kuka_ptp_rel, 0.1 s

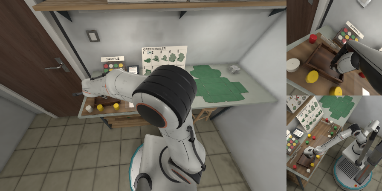R joints -65 21 104 -60 42 70, 401 543 84, 2 1 -100, 94 34 3, 0, tips 21 54 177, 24 71 178, 9 62 101, -14 57 90, -30 56 81. Torso joints 480. Camera 12 171 697, 58 10 -81, 18 -98 0

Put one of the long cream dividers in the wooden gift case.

PTP_REL {A1 0.76, A2 1.19, A3 -1.04, A4 -5.00, A5 -0.21, A6 4.83}
GRIP(0.4)
SET_thumb({thumb_x -0.1, thumb_y -2.5, thumb_z 0.3})
SET_index({index_x -0.9, index_y 4.9, index_z 1.1})
SET_ring({ring_x 0.1, ring_y -0.1, ring_z 1.4})
